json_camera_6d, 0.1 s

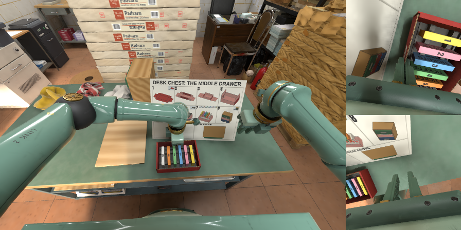R 279 61 500, -2 50 87, 100 0 2, 20. L 15 130 605, 0 64 77, 6 77 -64, 1. Base. Head -2 50. Camera 589, 0 -64 -77
{"right": {"position": [0.279, 0.061, 0.500], "rotation": [-0.009, -0.867, 0.498, 1.000, 0.000, 0.018], "gripper": 0.020}, "left": {"position": [0.015, 0.130, 0.605], "rotation": [0.998, -0.049, 0.042, 0.065, 0.765, -0.640], "gripper": 0.001}, "base": [0.000, 0.000, 0.000], "head": [-0.031, 0.875]}

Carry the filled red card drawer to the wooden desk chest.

{"right": {"position": [0.279, 0.062, 0.500], "rotation": [-0.009, -0.867, 0.498, 1.000, 0.000, 0.018], "gripper": 0.020}, "left": {"position": [0.015, 0.124, 0.593], "rotation": [0.998, -0.051, 0.043, 0.067, 0.765, -0.641], "gripper": 0.000}, "base": [0.000, 0.000, 0.000], "head": [-0.031, 0.875]}
